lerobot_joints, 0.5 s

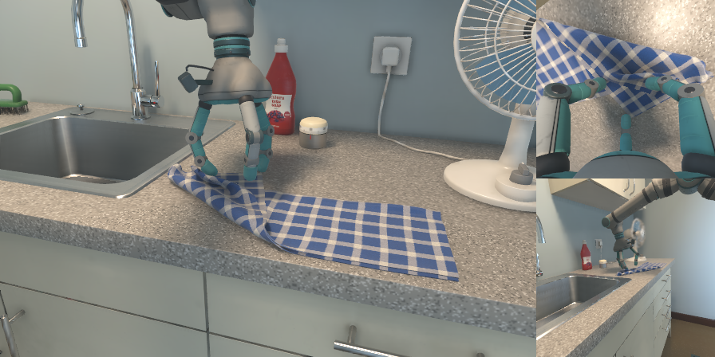R joints -2 32 13 67 -7 80 -36, 628 -80 948, -20 -13 -97, 74 63 -23, 86, tips 0 -48 179, 43 24 179, -52 31 180. Camera 11 -316 1202, 88 26 -39, 29 -96 1
{"j1.pos": -2.0, "j2.pos": 32.4, "j3.pos": 12.8, "j4.pos": 66.9, "j5.pos": -7.1, "j6.pos": 79.6, "j7.pos": -36.2, "grip.pos": 46, "thumb_x.pos": 0.0, "thumb_y.pos": -48.4, "thumb_z.pos": 178.6, "index_x.pos": 42.7, "index_y.pos": 24.5, "index_z.pos": 178.8, "middle_x.pos": -51.5, "middle_y.pos": 30.8, "middle_z.pos": 180.2}

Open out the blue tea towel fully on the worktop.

{"j1.pos": 1.3, "j2.pos": 29.1, "j3.pos": 12.5, "j4.pos": 67.6, "j5.pos": -1.4, "j6.pos": 73.3, "j7.pos": -35.6, "grip.pos": 30, "thumb_x.pos": 0.0, "thumb_y.pos": -33.9, "thumb_z.pos": 178.6, "index_x.pos": 29.4, "index_y.pos": 16.8, "index_z.pos": 178.5, "middle_x.pos": -36.2, "middle_y.pos": 21.0, "middle_z.pos": 178.8}
